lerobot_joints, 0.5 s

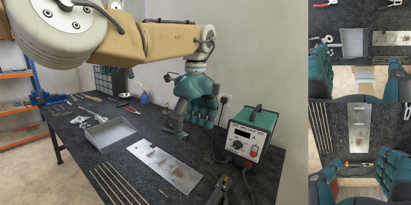R joints 51 22 43 20 -94 -2, 670 -349 235, 1 0 -100, 100 0 1, 98, tips 0 -63 181, 43 60 184, 14 60 184, -14 60 184, -43 60 184. L joints 66 0 48 10 -110 110, 673 69 371, 0 0 -100, 0 -100 0, 156, tips 0 97 180, 43 -93 183, 14 -93 183, -14 -93 183, -43 -93 183. Torso joints 686. Camera 275 -569 474, 67 66 -34, 70 -71 1
{"right_j1.pos": 51.2, "right_j2.pos": 21.8, "right_j3.pos": 43.1, "right_j4.pos": 20.2, "right_j5.pos": -94.1, "right_j6.pos": -1.8, "right_grip.pos": 63, "right_thumb_x.pos": 0.0, "right_thumb_y.pos": -63.3, "right_thumb_z.pos": 180.7, "right_index_x.pos": 42.7, "right_index_y.pos": 60.5, "right_index_z.pos": 183.5, "right_middle_x.pos": 14.2, "right_middle_y.pos": 60.5, "right_middle_z.pos": 183.5, "right_ring_x.pos": -14.2, "right_ring_y.pos": 60.5, "right_ring_z.pos": 183.5, "right_little_x.pos": -42.7, "right_little_y.pos": 60.5, "right_little_z.pos": 183.5, "left_j1.pos": 66.4, "left_j2.pos": 0.1, "left_j3.pos": 47.8, "left_j4.pos": 10.4, "left_j5.pos": -109.8, "left_j6.pos": 109.6, "left_grip.pos": 100, "left_thumb_x.pos": 0.0, "left_thumb_y.pos": 96.6, "left_thumb_z.pos": 180.2, "left_index_x.pos": 42.7, "left_index_y.pos": -93.4, "left_index_z.pos": 183.4, "left_middle_x.pos": 14.2, "left_middle_y.pos": -93.4, "left_middle_z.pos": 183.4, "left_ring_x.pos": -14.2, "left_ring_y.pos": -93.4, "left_ring_z.pos": 183.4, "left_little_x.pos": -42.7, "left_little_y.pos": -93.4, "left_little_z.pos": 183.4, "t1.pos": 686.4}

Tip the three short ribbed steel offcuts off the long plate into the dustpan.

{"right_j1.pos": 51.3, "right_j2.pos": 21.8, "right_j3.pos": 42.9, "right_j4.pos": 20.1, "right_j5.pos": -93.9, "right_j6.pos": -1.9, "right_grip.pos": 63, "right_thumb_x.pos": 0.0, "right_thumb_y.pos": -63.9, "right_thumb_z.pos": 180.6, "right_index_x.pos": 42.7, "right_index_y.pos": 61.3, "right_index_z.pos": 183.5, "right_middle_x.pos": 14.2, "right_middle_y.pos": 61.3, "right_middle_z.pos": 183.5, "right_ring_x.pos": -14.2, "right_ring_y.pos": 61.3, "right_ring_z.pos": 183.5, "right_little_x.pos": -42.7, "right_little_y.pos": 61.3, "right_little_z.pos": 183.5, "left_j1.pos": 66.3, "left_j2.pos": 0.2, "left_j3.pos": 47.9, "left_j4.pos": 10.3, "left_j5.pos": -109.7, "left_j6.pos": 109.6, "left_grip.pos": 100, "left_thumb_x.pos": 0.0, "left_thumb_y.pos": 96.6, "left_thumb_z.pos": 180.2, "left_index_x.pos": 42.7, "left_index_y.pos": -93.4, "left_index_z.pos": 183.4, "left_middle_x.pos": 14.2, "left_middle_y.pos": -93.4, "left_middle_z.pos": 183.4, "left_ring_x.pos": -14.2, "left_ring_y.pos": -93.4, "left_ring_z.pos": 183.4, "left_little_x.pos": -42.7, "left_little_y.pos": -93.4, "left_little_z.pos": 183.4, "t1.pos": 634.6}
